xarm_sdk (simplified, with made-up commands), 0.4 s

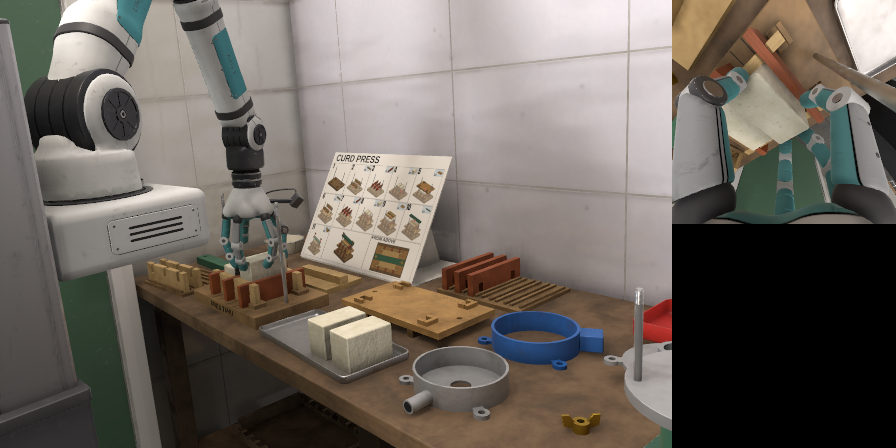R 419 192 109, -4 4 -100, -99 16 5, 72, tips 0 -73 148, 41 -13 147, 13 24 151, -17 26 152, -111 -36 130. Base. Camera -243 -822 423, 65 73 -21, 73 -68 -9
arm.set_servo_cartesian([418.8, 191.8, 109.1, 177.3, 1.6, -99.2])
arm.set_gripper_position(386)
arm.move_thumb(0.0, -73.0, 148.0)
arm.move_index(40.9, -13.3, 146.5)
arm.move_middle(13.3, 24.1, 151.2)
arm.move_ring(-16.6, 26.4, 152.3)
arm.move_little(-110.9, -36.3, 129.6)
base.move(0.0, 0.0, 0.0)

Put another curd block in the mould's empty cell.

arm.set_servo_cartesian([419.0, 190.7, 89.5, 177.3, 2.6, -99.1])
arm.set_gripper_position(303)
arm.move_thumb(0.0, -56.4, 149.7)
arm.move_index(40.7, -13.8, 146.7)
arm.move_middle(14.1, 11.3, 147.7)
arm.move_ring(-17.3, 16.4, 149.8)
arm.move_little(-111.6, -36.6, 129.0)
base.move(0.1, 0.1, 0.0)
